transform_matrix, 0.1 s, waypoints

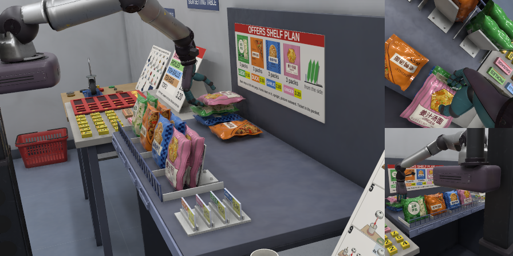R 673 96 114, 71 0 -71, -71 1 -71, 60, tips 15 9 124, 21 84 125, 4 84 125, -13 85 121, -27 87 109. Base. Camera 118 -1545 527, 27 92 -30, 95 -31 -8
matrix: -0.007 -0.707 0.708 0.673 -1.000 0.007 -0.003 0.096 -0.003 -0.708 -0.707 0.114; gripper: 0.060; thumb: 0.015 0.009 0.124; index: 0.021 0.084 0.125; middle: 0.004 0.084 0.125; ring: -0.013 0.085 0.121; little: -0.027 0.087 0.109
base: 0.000 0.000 0.000

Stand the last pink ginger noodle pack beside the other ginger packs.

matrix: -0.004 -0.711 0.703 0.693 -1.000 0.001 -0.005 0.095 0.003 -0.703 -0.711 0.115; thumb: 0.015 0.010 0.124; index: 0.021 0.083 0.125; ring: -0.012 0.086 0.122
